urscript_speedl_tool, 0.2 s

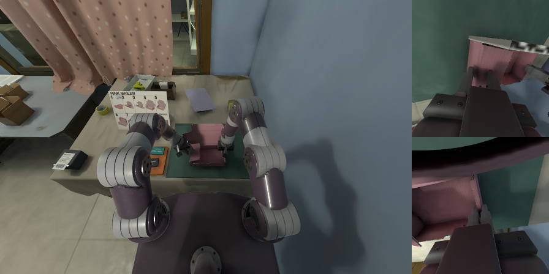R 120 798 438, 0 100 0, 100 0 0, 9. L -102 783 442, 44 90 1, 90 -44 1, 33. Base. Head 0 54. Camera 1617, 0 81 58, 100 0 0

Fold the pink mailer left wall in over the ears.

speedl(in_tool([0.000, 0.000, 0.000, 0.00, 0.00, 0.00]), a=5) # right
rq_move(242) # right
speedl(in_tool([0.000, 0.005, 0.003, 0.02, -0.01, 0.00]), a=5) # left
rq_move(167) # left
set_base([0.000, 0.000, 0.00])
set_head([0.00, 0.00])
